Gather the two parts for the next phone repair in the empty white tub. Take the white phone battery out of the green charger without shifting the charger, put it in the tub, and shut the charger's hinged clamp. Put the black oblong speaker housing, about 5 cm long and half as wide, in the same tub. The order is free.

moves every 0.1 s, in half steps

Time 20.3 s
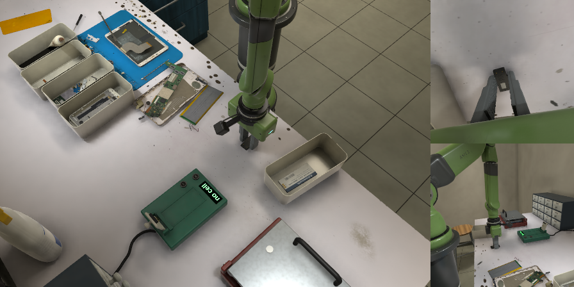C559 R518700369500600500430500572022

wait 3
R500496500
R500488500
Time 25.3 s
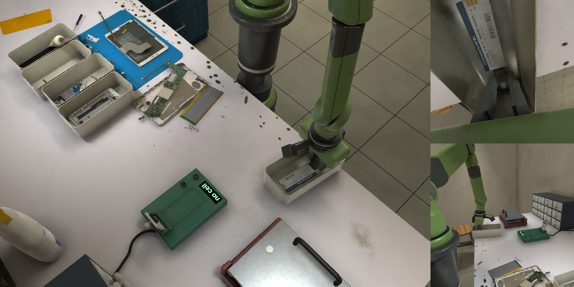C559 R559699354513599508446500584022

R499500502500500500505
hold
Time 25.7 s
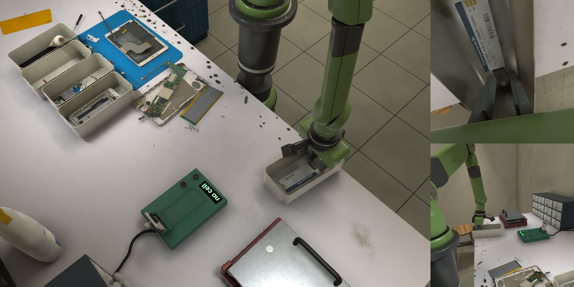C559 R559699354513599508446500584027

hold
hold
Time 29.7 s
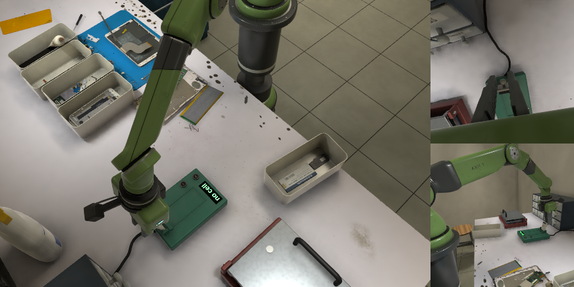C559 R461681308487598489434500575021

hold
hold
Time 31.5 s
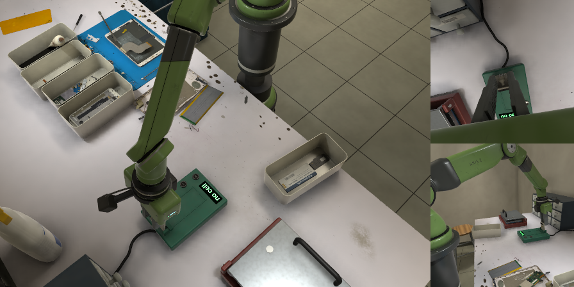C559 R466681312487598488434500575022

R512502510
R514504511
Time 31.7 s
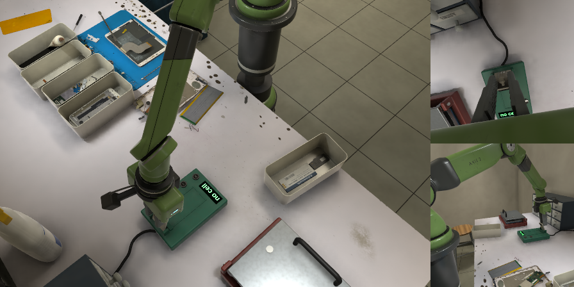C559 R467681313487598488434500575021

R514506511
R512508510
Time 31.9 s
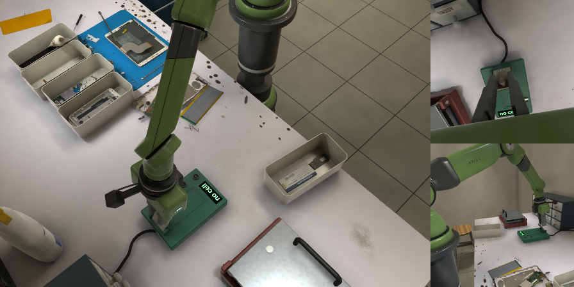C559 R468682314487598488434500575021

R511508509
R509510508
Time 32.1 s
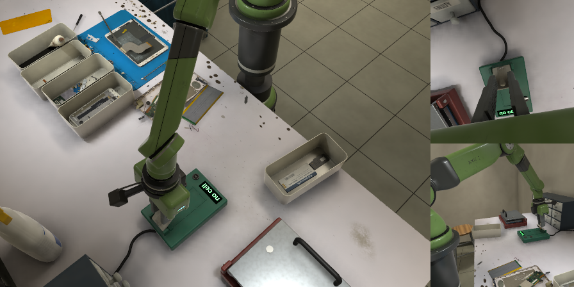C559 R469683315487598488434500575021

R509512508
R509514508
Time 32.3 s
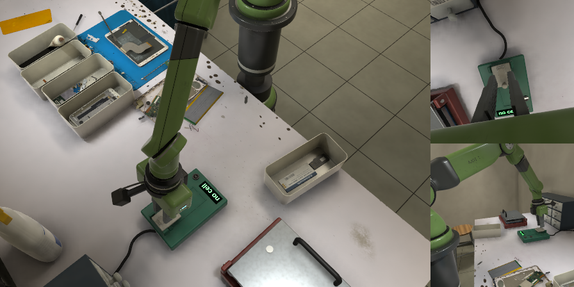C559 R470684316487598488434500575021

R509514508
R506514506
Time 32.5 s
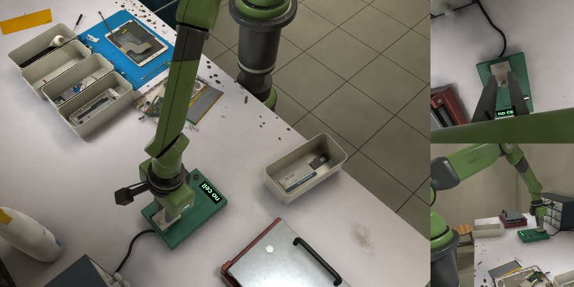C559 R471686317487598488434500575021

R504512505
R505512503
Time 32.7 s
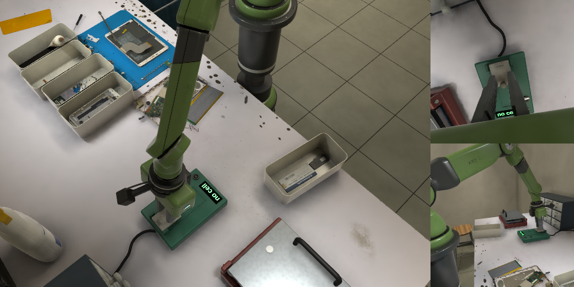C559 R471687317487598488434500575021

R505512503
R502510501
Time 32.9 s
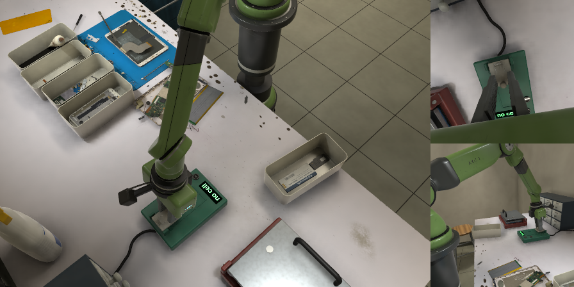C559 R472688318487598489434500575021

R500508500
R500508500
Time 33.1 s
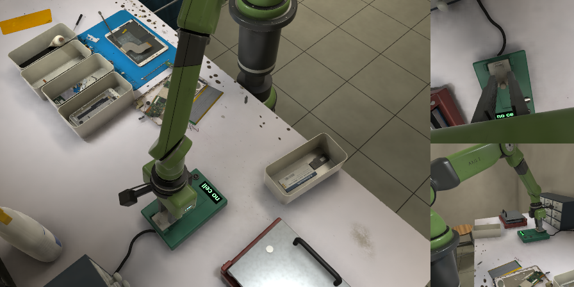C559 R472689317487598489434500575021

hold
R502506501
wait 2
R502494501
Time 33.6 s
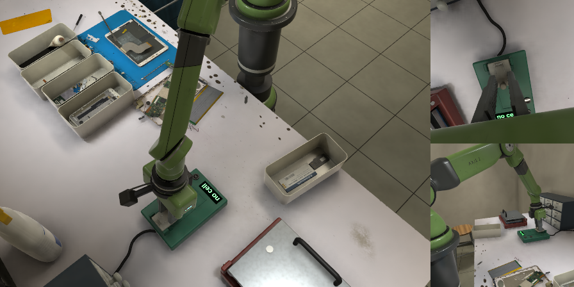C559 R472689317487598488434500575021

R503480502501500498515
R507454504501500498500
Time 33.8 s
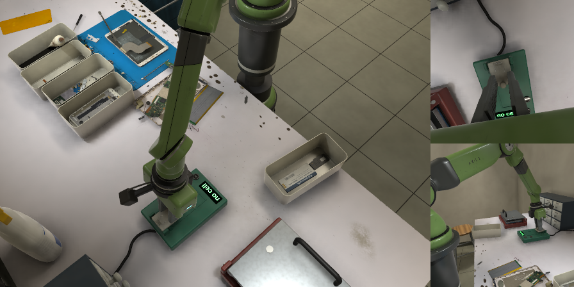C559 R472687318487599489434500575021

R511434509502500497538
R515422514506500494500
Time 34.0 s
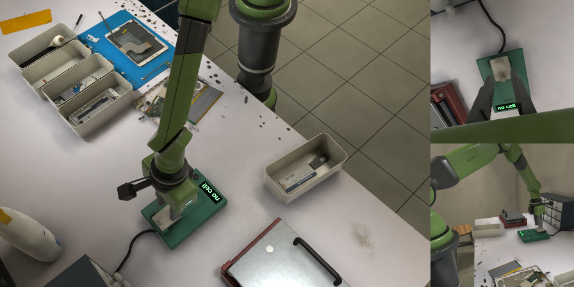C559 R473681318488599489434500575039

R520420517508500491540
R523422520509500489531
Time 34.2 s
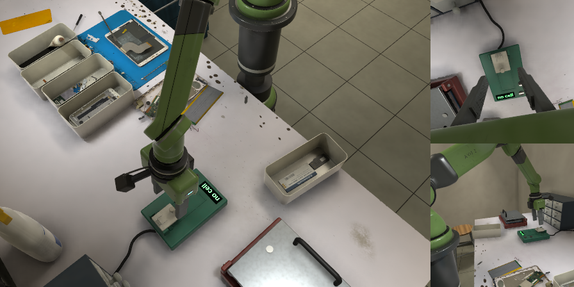C559 R475673320490599492434500575067

R526422522509500489537
R527426525509500489500
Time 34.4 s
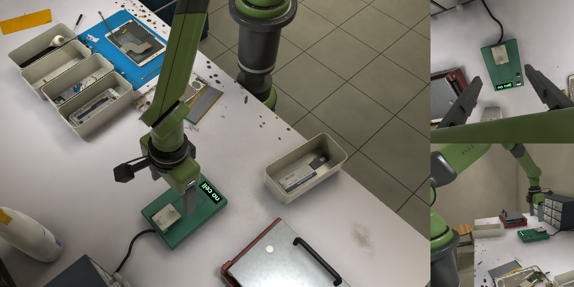C559 R477666322494600494434500575096

R525430523509500489500
R520448520508500491500
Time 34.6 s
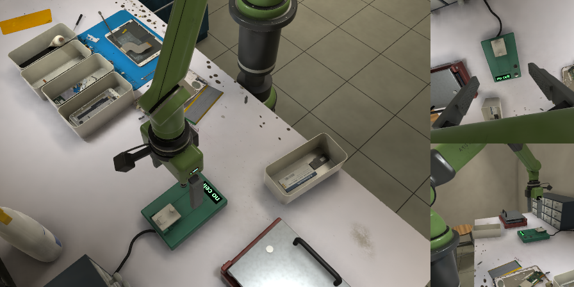C559 R480659325498600497434500575104

R513466513506500494500
R507484507
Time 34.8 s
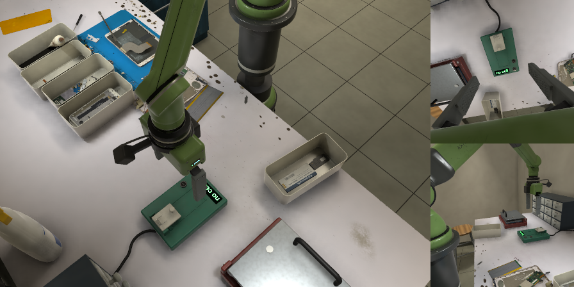C559 R481655326500600499434500575104

hold
hold
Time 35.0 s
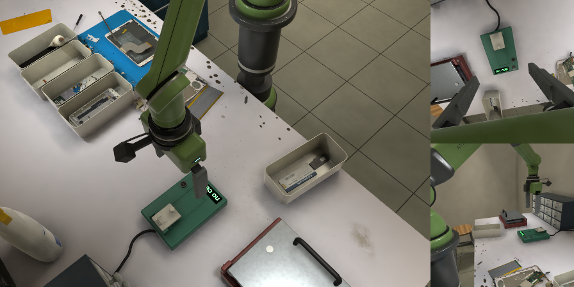C559 R482654326500600500434500575104

hold
hold
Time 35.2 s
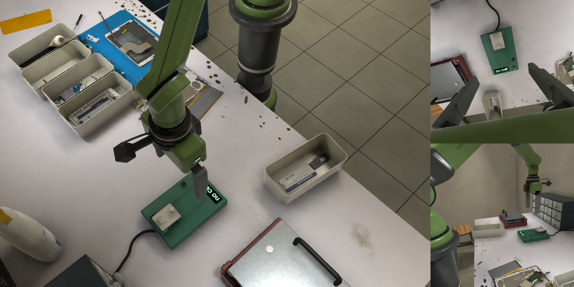C559 R482654326500600500434500575104

hold
hold
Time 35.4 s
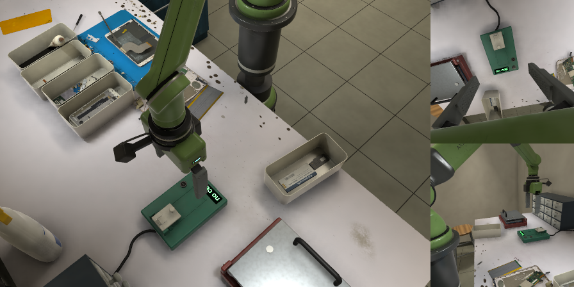C559 R482654326500600500434500575104

hold
hold
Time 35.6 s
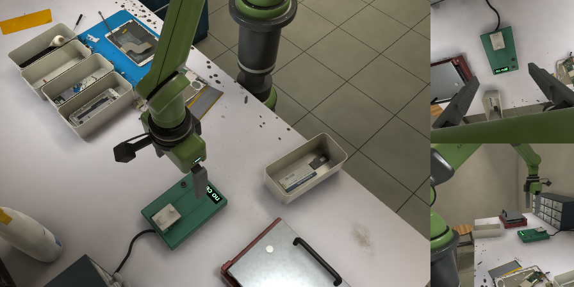C559 R482654326500600500434500575104

done
